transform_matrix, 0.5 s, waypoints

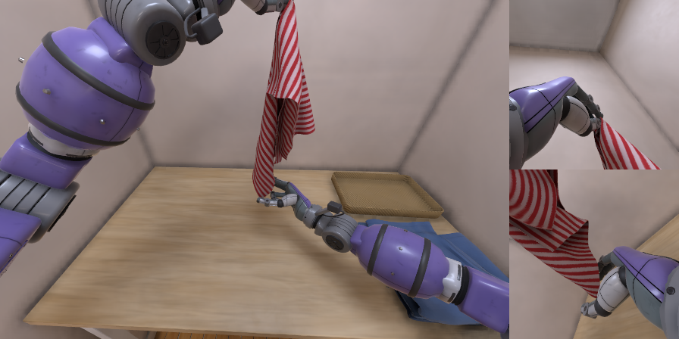R 557 -23 987, 9 100 3, 100 -9 0, 54, tips 15 13 124, 24 82 125, 6 82 125, -10 40 66. L 569 -49 1400, 61 -73 -31, -20 23 -95, 0, tips 16 -41 123, 24 -51 125, 7 -52 124, -10 -43 56. Base. Head 0 35. Camera 170 0 1342, 81 0 -58, 0 -100 0
right matrix: -0.003 0.996 0.086 0.557 -0.034 -0.086 0.996 -0.023 0.999 0.001 0.034 0.987; gripper: 0.054; thumb: 0.015 0.013 0.124; index: 0.024 0.082 0.125; middle: 0.006 0.082 0.125; ring: -0.010 0.040 0.066
left matrix: -0.764 -0.198 0.614 0.569 -0.645 0.232 -0.728 -0.049 0.002 -0.952 -0.305 1.400; gripper: 0.000; thumb: 0.016 -0.041 0.123; index: 0.024 -0.051 0.125; middle: 0.007 -0.052 0.124; ring: -0.010 -0.043 0.056
base: 0.000 0.000 0.000
head: -0.001 0.619

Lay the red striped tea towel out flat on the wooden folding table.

right matrix: -0.003 0.996 0.086 0.550 -0.035 -0.086 0.996 -0.025 0.999 0.000 0.035 0.987; gripper: 0.037; thumb: 0.015 0.021 0.124; index: 0.024 0.072 0.125; middle: 0.006 0.072 0.125; ring: -0.010 0.041 0.066
left thumb: 0.017 -0.059 0.115; index: 0.021 -0.040 0.121; middle: 0.006 -0.043 0.119
head: -0.001 0.622
